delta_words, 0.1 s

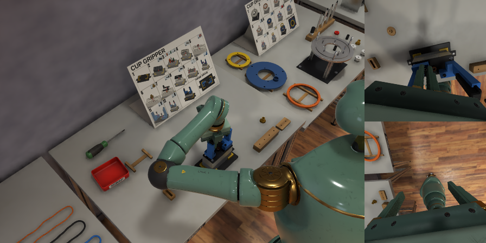R 756 952 880, 0 100 -1, 82 0 -57, 110. L 111 1062 780, 0 100 0, 94 0 34, 8. Base. Camera 1184, 0 76 65, 100 0 0

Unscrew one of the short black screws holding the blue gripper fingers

R right 0 L near 1 cw 17 open 15 B500500500
